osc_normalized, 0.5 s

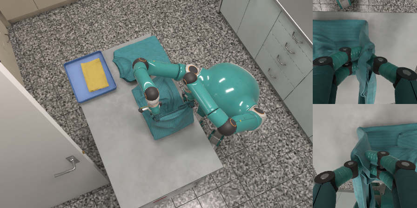R 460 -205 250, 7 14 -99, -47 -87 -16, 0, tips 0 -7 143, 12 8 145, -12 7 145. L 275 -108 251, 8 14 -99, 47 87 16, 1, tips 0 9 144, 12 -10 145, -12 -9 145. Base. Camera 910 190 1794, -31 -26 -92, -63 77 -1

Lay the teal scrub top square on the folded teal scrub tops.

[-0.071, -0.135, 0.072, 0.014, -0.014, -0.002, 1.00, 0.000, 0.000, 0.000, 0.000, 0.000, 0.000, 0.000, 0.000, 0.000, -0.065, -0.130, 0.064, 0.016, -0.008, 0.000, 1.00, 0.000, 0.000, 0.000, 0.000, 0.000, 0.000, 0.000, 0.000, 0.000, 0.000, 0.000, 0.000]
